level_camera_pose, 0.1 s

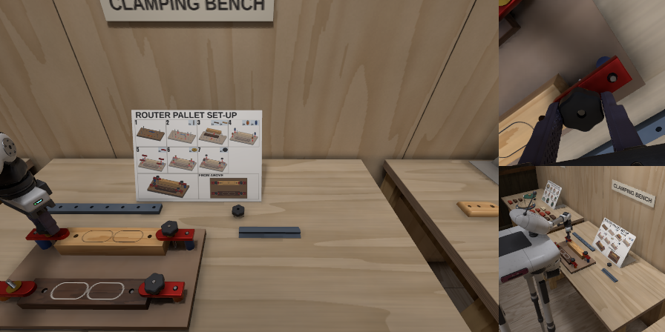R -504 475 389, 0 100 0, -92 0 40, 40. Base. Head 0 37. Camera 581, 0 60 80, 100 0 0
R374619347500600500408500540040 B500500500 E500500

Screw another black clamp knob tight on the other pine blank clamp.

R374619347500600500418500557001
